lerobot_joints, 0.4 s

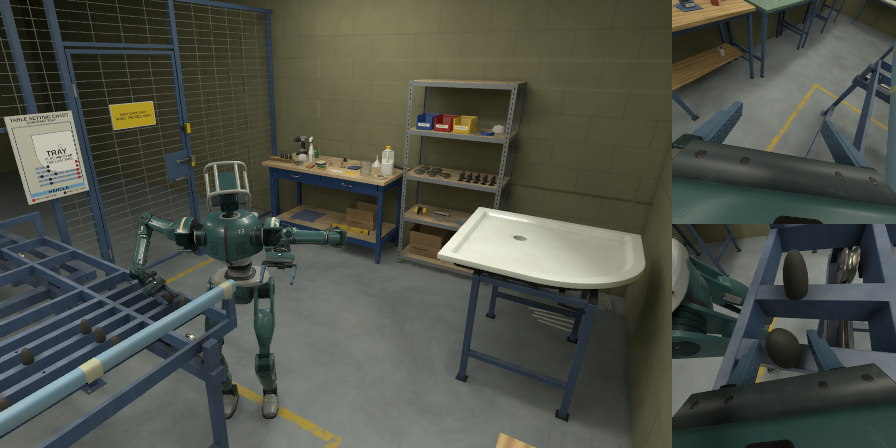R joints 87 129 -129 130 -56 54 -105, 154 -308 22, 19 75 -64, 97 -25 0, 62. L joints 103 76 -81 130 -118 66 54, 492 278 319, 85 -9 -52, -10 -99 1, 110. Torso joints 388. Base. Camera 1939 493 1141, -93 1 -37, 1 100 0
{"right_j1.pos": 86.6, "right_j2.pos": 129.3, "right_j3.pos": -128.6, "right_j4.pos": 129.6, "right_j5.pos": -55.9, "right_j6.pos": 54.5, "right_j7.pos": -104.8, "right_grip.pos": 56, "left_j1.pos": 103.2, "left_j2.pos": 76.5, "left_j3.pos": -80.9, "left_j4.pos": 130.0, "left_j5.pos": -118.4, "left_j6.pos": 66.3, "left_j7.pos": 54.4, "left_grip.pos": 100, "t1.pos": 388.4, "forward.pos": 0.0, "left.pos": 0.0, "turn_left.pos": 0.0}

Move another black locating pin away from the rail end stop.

{"right_j1.pos": 84.4, "right_j2.pos": 132.1, "right_j3.pos": -122.0, "right_j4.pos": 131.1, "right_j5.pos": -53.8, "right_j6.pos": 59.1, "right_j7.pos": -103.8, "right_grip.pos": 59, "left_j1.pos": 103.2, "left_j2.pos": 76.5, "left_j3.pos": -80.9, "left_j4.pos": 130.0, "left_j5.pos": -118.4, "left_j6.pos": 66.2, "left_j7.pos": 54.4, "left_grip.pos": 100, "t1.pos": 388.4, "forward.pos": 0.0, "left.pos": 0.0, "turn_left.pos": 0.0}
